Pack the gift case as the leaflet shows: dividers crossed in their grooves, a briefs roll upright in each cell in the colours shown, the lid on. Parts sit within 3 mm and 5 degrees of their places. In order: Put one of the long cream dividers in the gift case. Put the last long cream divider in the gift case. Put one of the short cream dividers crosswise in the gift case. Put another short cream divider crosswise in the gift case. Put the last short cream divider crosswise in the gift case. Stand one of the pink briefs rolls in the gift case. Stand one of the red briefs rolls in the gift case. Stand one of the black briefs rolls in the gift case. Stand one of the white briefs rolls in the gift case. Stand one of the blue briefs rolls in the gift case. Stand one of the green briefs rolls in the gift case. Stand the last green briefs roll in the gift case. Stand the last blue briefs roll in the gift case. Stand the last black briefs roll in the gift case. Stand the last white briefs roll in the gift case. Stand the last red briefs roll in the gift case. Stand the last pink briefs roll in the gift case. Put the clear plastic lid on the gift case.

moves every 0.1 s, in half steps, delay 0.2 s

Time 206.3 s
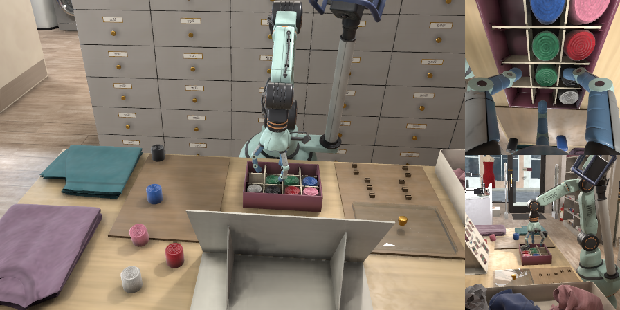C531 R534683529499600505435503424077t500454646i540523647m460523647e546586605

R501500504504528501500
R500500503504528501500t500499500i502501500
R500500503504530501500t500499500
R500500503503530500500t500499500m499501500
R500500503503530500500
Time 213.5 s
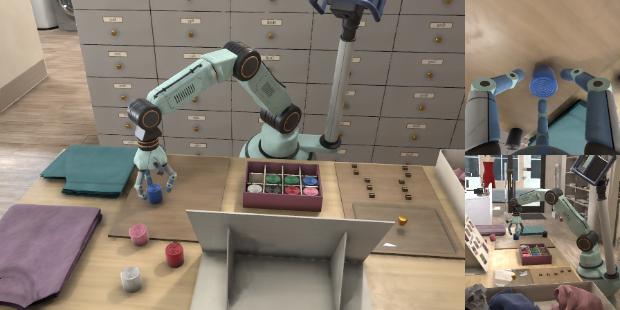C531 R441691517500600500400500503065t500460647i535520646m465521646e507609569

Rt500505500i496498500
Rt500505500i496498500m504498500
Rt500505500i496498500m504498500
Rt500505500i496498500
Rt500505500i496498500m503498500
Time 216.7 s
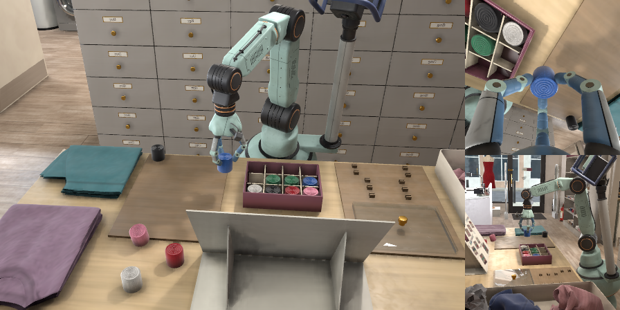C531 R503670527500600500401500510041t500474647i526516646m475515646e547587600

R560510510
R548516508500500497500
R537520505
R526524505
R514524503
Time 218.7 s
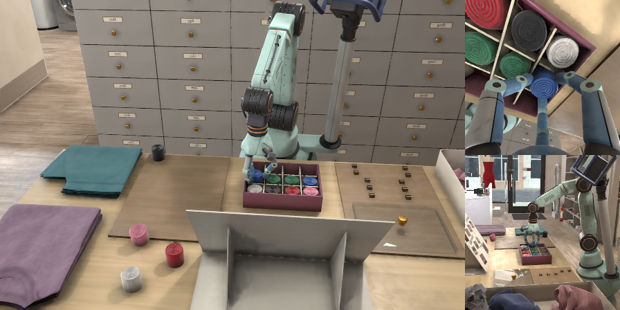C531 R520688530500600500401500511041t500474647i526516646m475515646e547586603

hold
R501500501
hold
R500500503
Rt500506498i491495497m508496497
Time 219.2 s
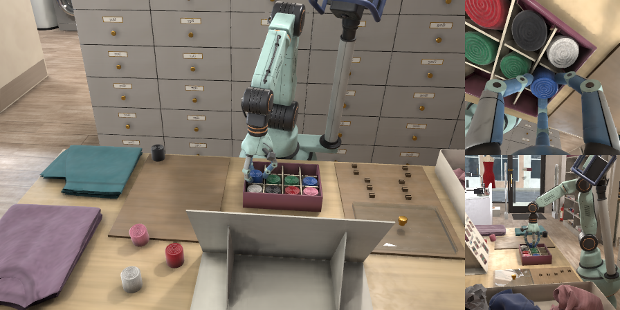C531 R520688530500600500401500511041t500474647i526516646m474515647e547586603

Rt500502499i497498499m503499499
Rt500499500i501501500m499501500
Rt500497500i503502500m497502500
Rt500495500i504502500m496502500
Rt500489500i507503500m493503500
Rt500492500i504501500m496502500
Rt500493500i502500500m498501500
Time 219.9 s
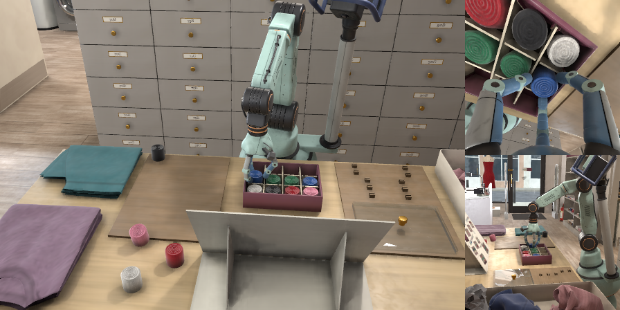C531 R520688530500600500401500511050t500470647i529518646m471517647e547586603

R501498501t500491500i503501500m497502500
R501494501t500491500
R501490501t500491500i504502500m495502500
R500484500i505503500m495503500
R500480500t500498500
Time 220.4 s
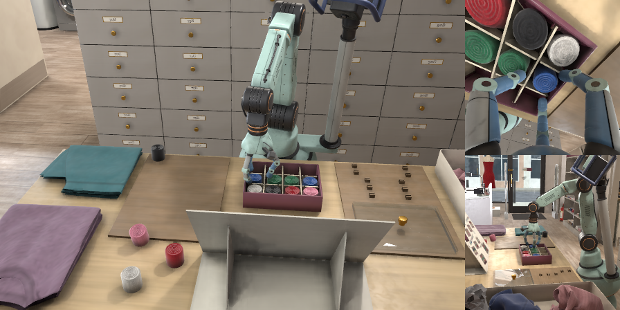C531 R520687531500600500401500511065t500458646i534520646m466520647e548586604

R500486500
R500494500
hold
hold
R497498494
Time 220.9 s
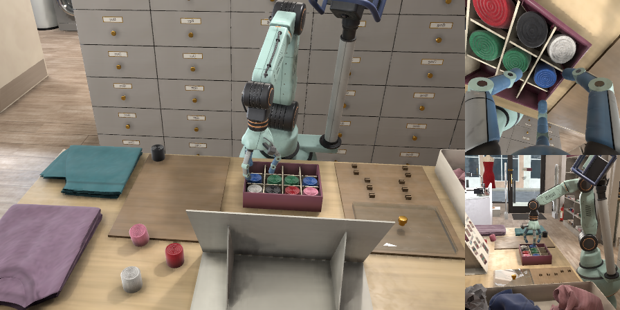C531 R520684530500600500401500511074t500455646i539522646m461522647e548586605

R493496485t500499500i502501500m498501500
R487496470500506506500
R484496462500510511500t500497500i503502500m497502500
R482498458502514516500m498501500
R484502459503516517500
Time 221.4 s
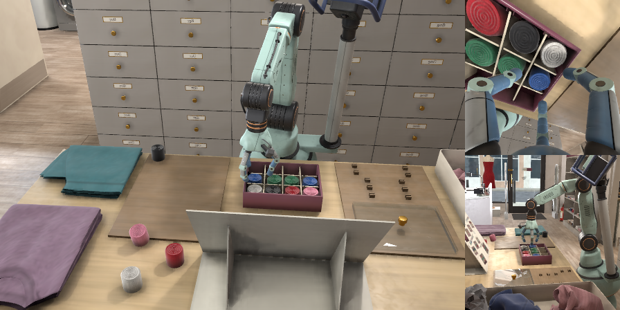C531 R518683525496600500401496515077t500454646i540523646m460523647e546587600

R487502462503514514500
R487502468502510510500
R488504475500506506500
R491508483500502503500
R496510490
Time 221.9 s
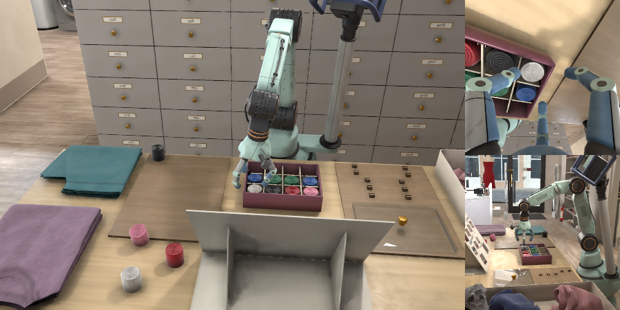C531 R513684515485599504405485526080t500452646i542524646m459524647e544589591

R499510496
R500510500
R500508500
R500506500
hold
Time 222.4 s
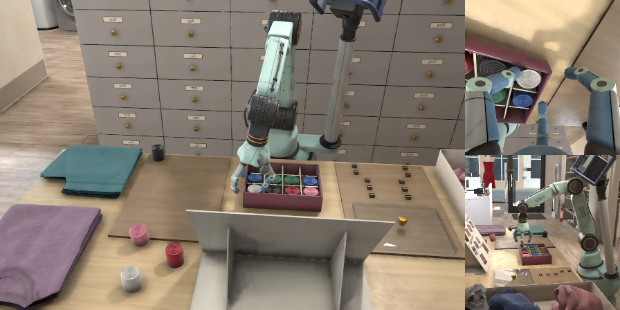C531 R513686514485599504405484525080t500452646i542524646m459524647e543590589

hold
R499500501
hold
R499500501
R499500501
R499500501
R499500501
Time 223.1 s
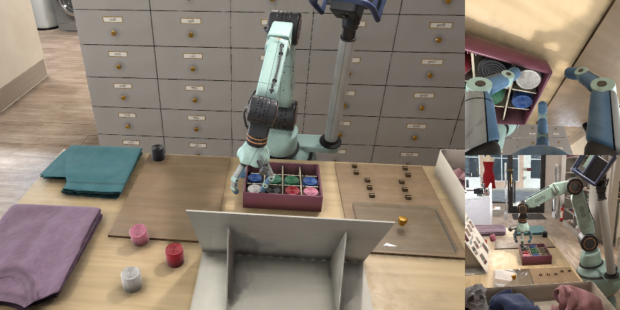C531 R512687515485599504405484525080t500452646i542524646m459524647e543590589

R499500501
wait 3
R499502501
R497502503
hold
R499500501
Rt500500501
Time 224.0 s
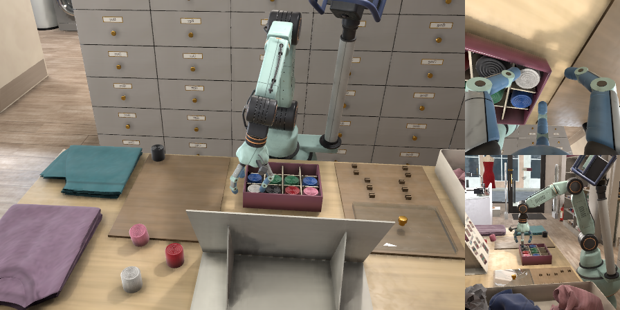C531 R512687515485599504405484526080t500452646i542524646m459524647e543590589

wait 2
R499492501
R501484501
R513484510
R526490519500502500500
R537494528
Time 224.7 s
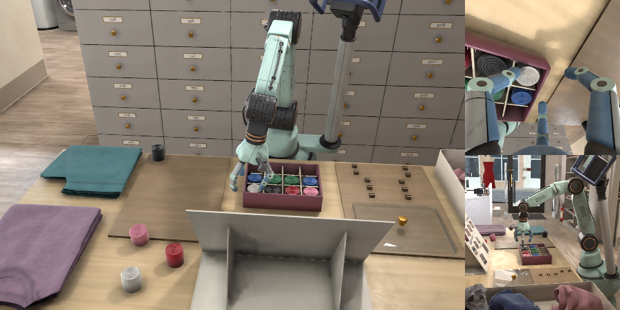C531 R513684516485599504405484526081t500452647i542524646m459524647e544589591

R543496533500504500500
R544498535
R540500531
R534502525501502499500
R529502522
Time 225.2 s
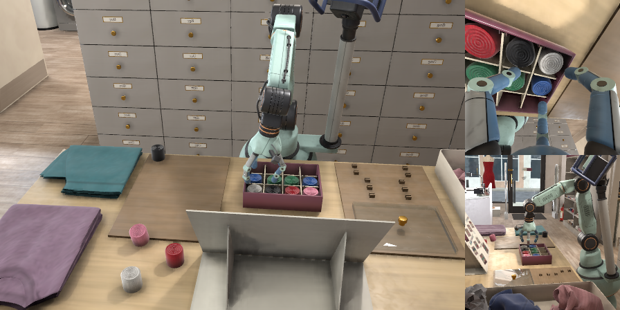C531 R524683524484599504405484528081t500452647i542524646m459524647e546587601

R520502517
R514506511
R509510506
R503510500
R501510499
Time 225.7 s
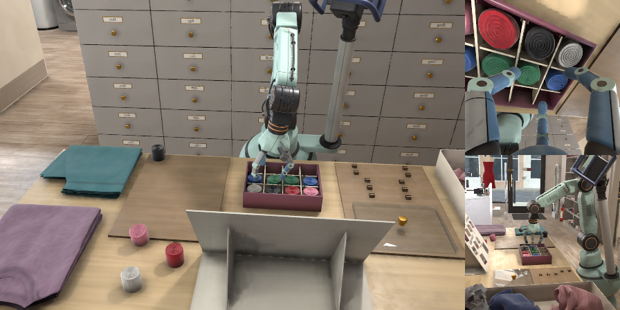C531 R529685528485599504405484529081t500452647i542524646m459524647e546586604

R500510500
R500506500
R500504500
hold
R499502501t500500499
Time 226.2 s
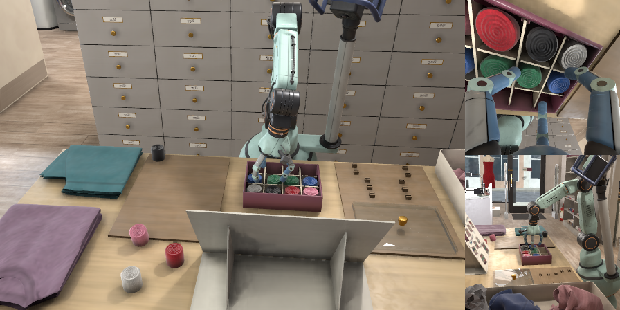C531 R529687528485599504405485529080t500452647i542524646m459524647e546586603

R496502501
hold
R496500501
hold
R497500503
hold
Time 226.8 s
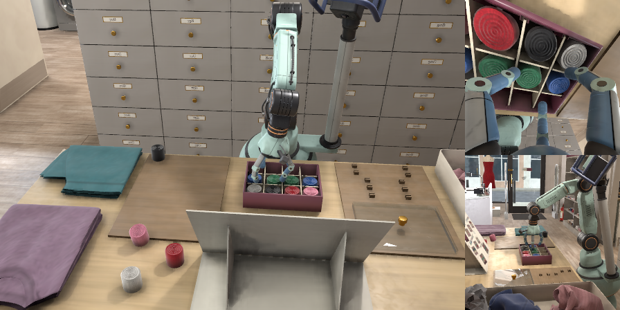C531 R528687529485599504405485528081t500451646i542524646m459524647e546586603

R497500500t500500501
hold
hold
hold
hold
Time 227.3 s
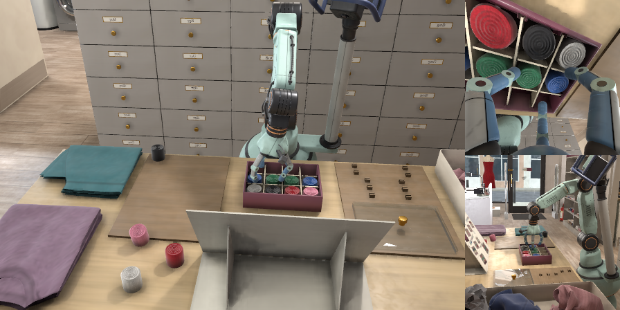C531 R528687529485599504405485528081t500451647i542524646m459524647e546586603

hold
Rt500501500
hold
R499500501
R499492501
R497486500499500499500t500500499
R496484499494498494500
R490486499490496490500
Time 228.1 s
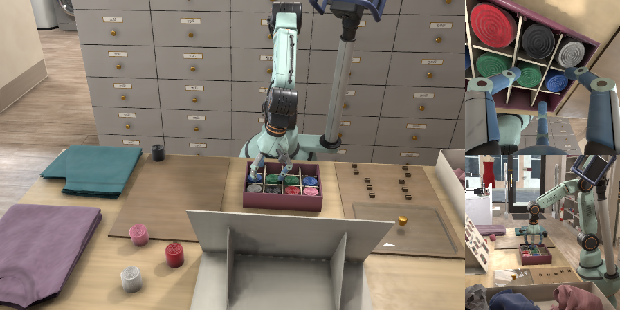C531 R527685529486599504405486528080t500452647i542524646m459524647e546586604

R484492496486494486500
R479498493484494485500
R479500493486494486500t500500501
R482502493489496489500
R483502495490496490500
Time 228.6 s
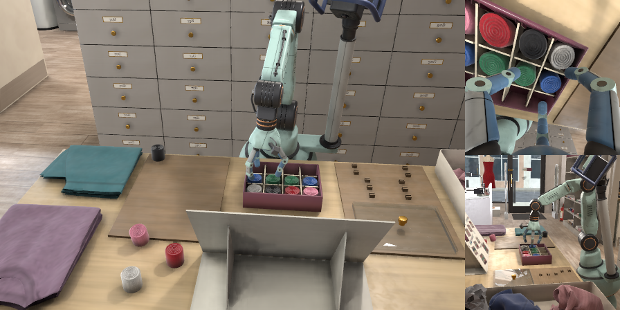C531 R523683527498600492403500525081t500452646i542524646m459524647e549586608

R484502496491496492500
R484504496494498494500
R489506495
R494508497
R500510500
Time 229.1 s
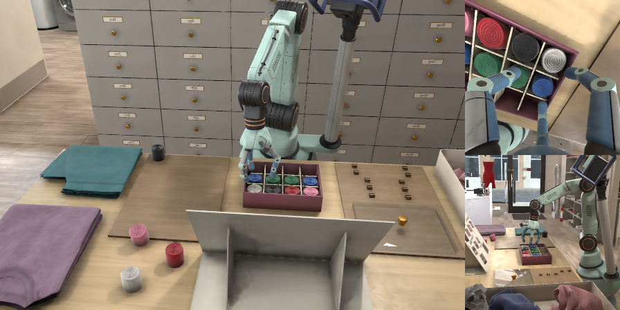C531 R519684526505599485403508522080t500452647i542524646m459524647e549586607

R501510501
R501508501
hold
R500504500
R501502499
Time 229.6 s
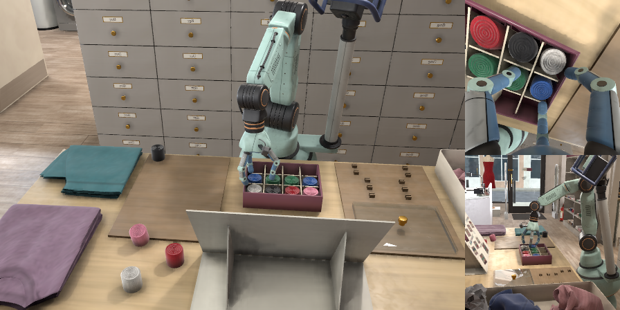C531 R520686526505599485403508522080t500452647i542524646m459524647e549586606

hold
R500502497m499500500
R501502496
hold
R503500497
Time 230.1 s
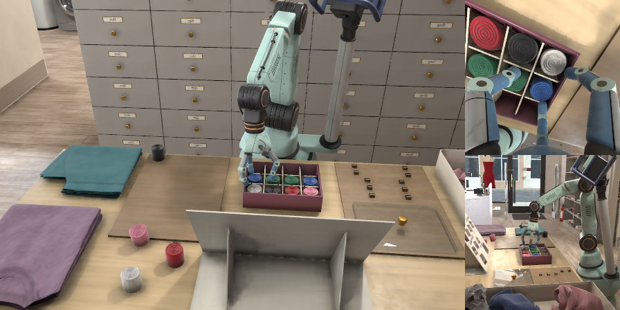C531 R520687525505599485403508522081t500452647i542524646m458524646e549586605

hold
hold
R499500499
hold
Rm501500500
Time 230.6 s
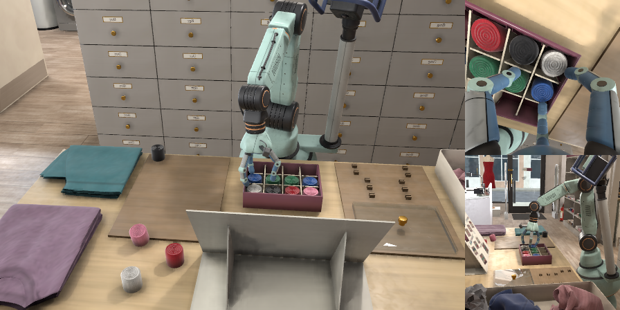C531 R520687525505599485403508522081t500452647i542524646m457524647e549586605

hold
hold
hold
R501500499
hold
R501500499
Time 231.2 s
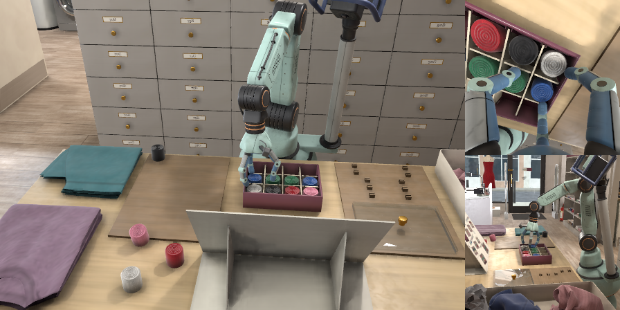C531 R520687525505599485403508522081t500452647i542524646m458525647e549586605

R501500499
R501500499
R500500497
hold
R501500499
hold
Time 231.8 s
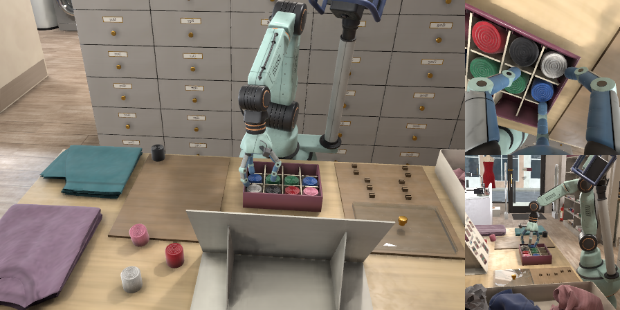C531 R520687524505599485403508522081t500452647i542524646m458525647e548586605

hold
R500494500
R499488501
R499478501
R499470501
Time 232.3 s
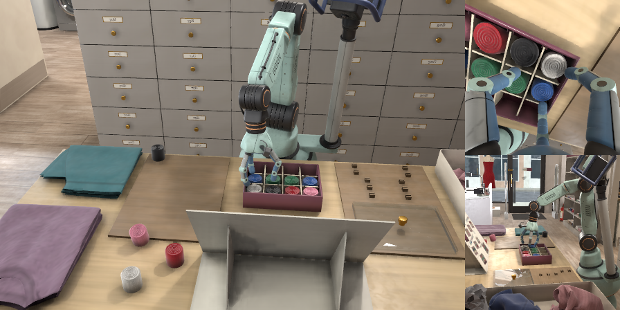C531 R520685524504599485403508522081t500452647i542524646m458524647e549586606

R492472503
R482478505
R465478508500498500500
R448478508501496501500
R429482504503494500500
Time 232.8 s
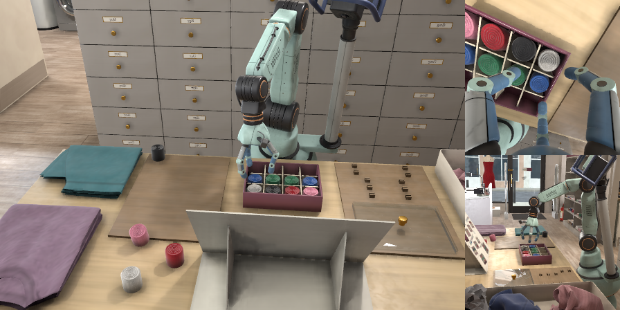C531 R516678525505599485403508522081t500452647i542524646m458524647e550586607

R418486498504494501500i499499500m501499500
R408492497506492503500t500504500i494497500m505497500
R404496496504490504500t500503499i498498500m502498500
R401498499503490503500t500504499i496497500m504497500
R402498506506490503500t500501500i500499500m501500500
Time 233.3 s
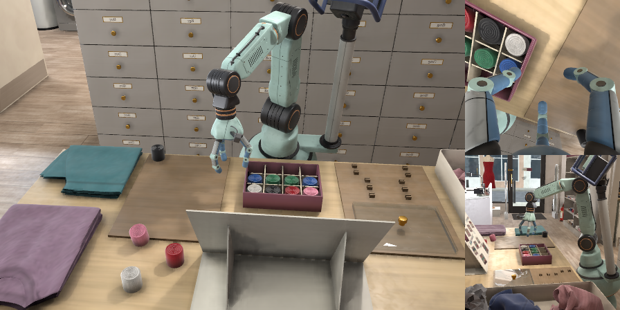C531 R493675526505599489401506515075t500454647i539522646m461523647e545588596

R403498517506490503500t500504500i495497500m505497500
R406496528504490504500t500500501i499500500m501500500
R412496542504490504500t500504499i495498499m505497499
R420498553506490506500t500501500i499500500m501499500
R427500563506490506500i501500500m499500500
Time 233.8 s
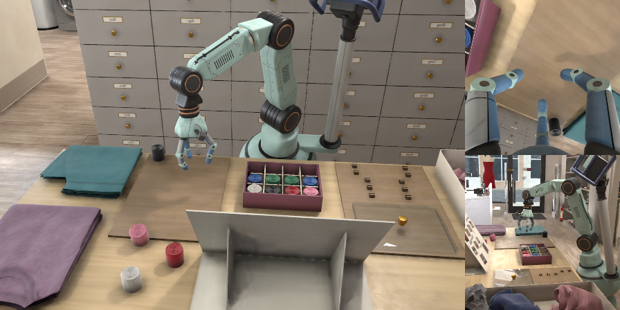C531 R467674532504600493400505505068t500457647i536521646m464521646e532592587

R435502570504490504500
R443500579506490503500
R447498586506490503500
R450500588504492504500
R452504590504494504500
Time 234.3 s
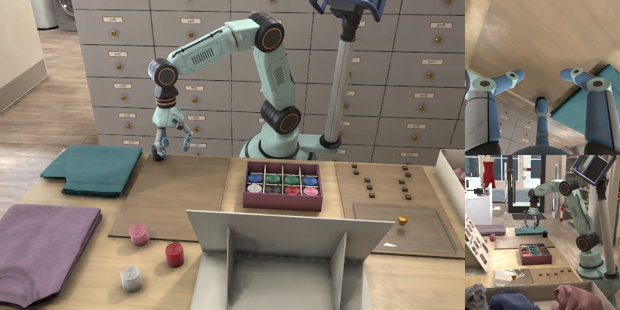C531 R448673555502600498400502495068t500458647i536520646m464521646e526593588

R455506587504494501500
R456510580504496501500
R460518567
R470528554501500501500
R483542529
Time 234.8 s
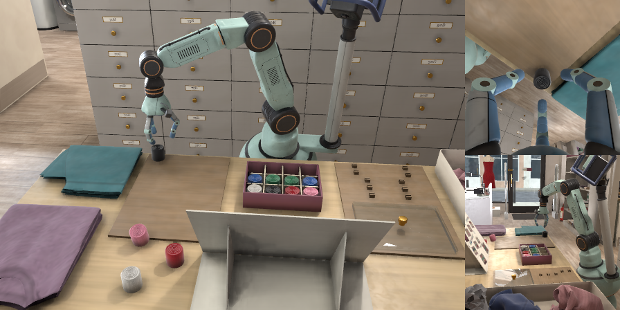C531 R436677576501600500400500491068t500458647i536520646m463521646e520593591

R496550507
R500548500
R500540500
R500530500
R501522499
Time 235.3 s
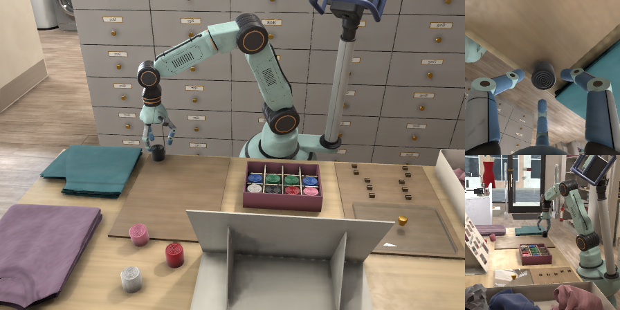C531 R435689579500600500400500491068t500458647i536520646m463521646e515595591

R500512500
hold
R500500500
hold
Rt500505500i496498500m504498500
hold
Rt500505500m504498500
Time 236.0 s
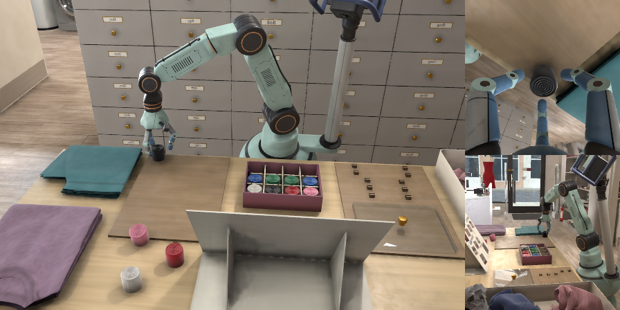C531 R435691578500600500400500491068t500458647i536520646m463521646e514595591

Rt500505500i496498500m504498500
Rt500505500i496498500m504498500
Rt500505500i496498500m504498500
Rt500505500i496498500m504498500
Rt500505500i496498500m504498500
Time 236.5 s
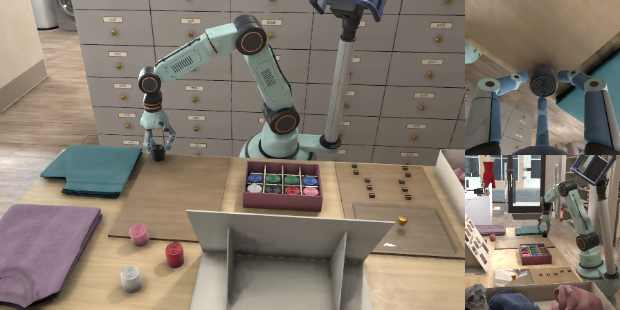C531 R435691578500600500400500491053t500467647i530517646m469518646e514595591

Rt500505500i496498500m504498500
Rt500505500i496498500m504498500
Rt500499500i501500500m504498500
Rt500502499i498498499m502499499
Rt500506498i493496498m506496498
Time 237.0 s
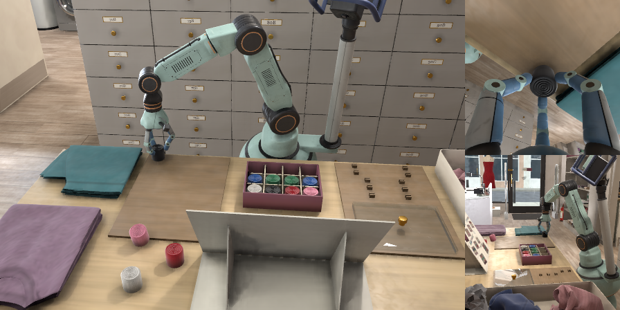C531 R435691578500600500400500491044t500471647i528516647m474515647e514595591

Rt500510497i488494496m509494496
Rt500510497i488493496m510494496
R500498500m511494496
R499488501
R499474501
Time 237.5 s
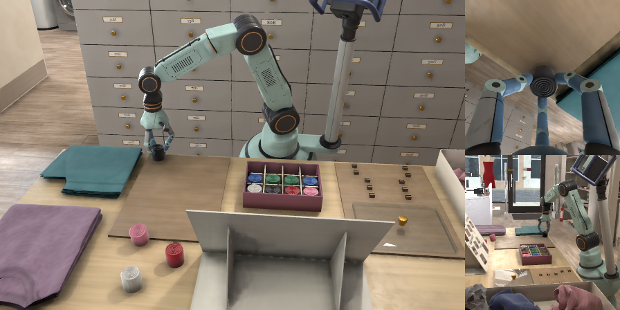C531 R435691578500600500400500491042t500473647i526516646m475515646e514595591

R500460500
R500448497
R507436490
R518432479500498500500
R535448453500496500500
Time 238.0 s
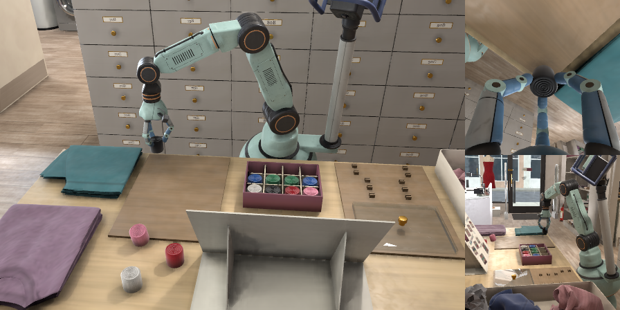C531 R435679578500600500400500491042t500473647i526516646m475515646e518594592

R546470430500494500500
R551484419500494500500
R554492419499494499500
R557496419499492499500
R557500419499490499500
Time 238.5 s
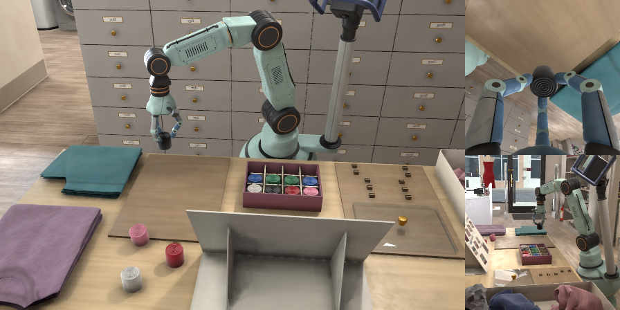C531 R448670559499600500401499486042t500473647i526516646m475515646e528592590

R560500419499490499500
R565498421499492499500
R573498431499492499500
R578498442499490499500
R586498455499490499500
